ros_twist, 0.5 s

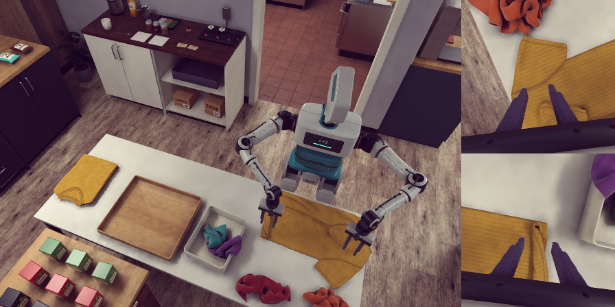R 536 -161 98, 14 -1 -99, 0 -100 1, 58. L 555 279 142, 20 -5 -98, -27 -96 -1, 45. Base. Camera 1392 -44 1721, -59 -23 -77, -36 93 -1

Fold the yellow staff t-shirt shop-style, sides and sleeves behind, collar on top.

right_twist: {linear: {x: 0.030, y: 0.008, z: -0.027}, angular: {x: 0.00, y: 0.00, z: -0.02}}
right_gripper: {position: 0.045}
left_twist: {linear: {x: 0.135, y: -0.031, z: -0.098}, angular: {x: -0.11, y: -0.23, z: -0.39}}
left_gripper: {position: 0.040}
cmd_vel: {linear: {x: 0.000, y: 0.000}, angular: {z: 0.000}}
